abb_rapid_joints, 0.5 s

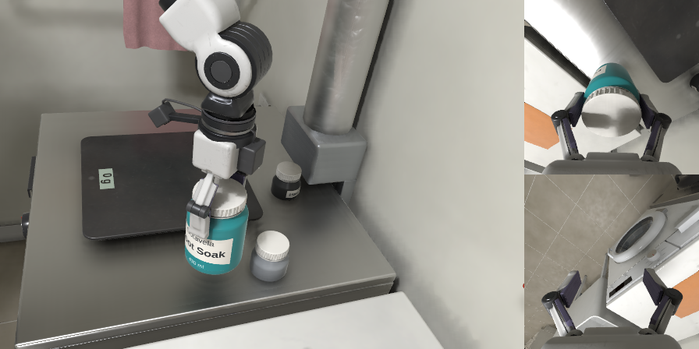R joints 117 0 68 0 -49 0, 680 -247 148, 0 0 -100, 0 100 0, 96. L joints 116 15 68 -9 -48 -8, 663 383 130, 0 0 -100, 0 100 0, 83. Torso joints 745. Camera 871 -25 528, -29 76 -58, 89 44 14
T_ROB_R: MoveAbsJ [117.3,0.0,68.1,-0.1,-49.0,0.1], vmax, fine, tool0;
T_ROB_R: g_MoveTo 96.0;
T_ROB_L: MoveAbsJ [116.5,15.0,68.4,-8.8,-47.5,-7.5], vmax, fine, tool0;
T_ROB_L: g_MoveTo 82.9;
Set_torso [744.7];

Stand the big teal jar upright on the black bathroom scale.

T_ROB_R: MoveAbsJ [117.3,0.0,68.2,-0.1,-48.9,0.1], vmax, fine, tool0;
T_ROB_L: MoveAbsJ [116.9,14.9,68.9,-8.9,-47.4,-7.3], vmax, fine, tool0;
T_ROB_L: g_MoveTo 68.0;
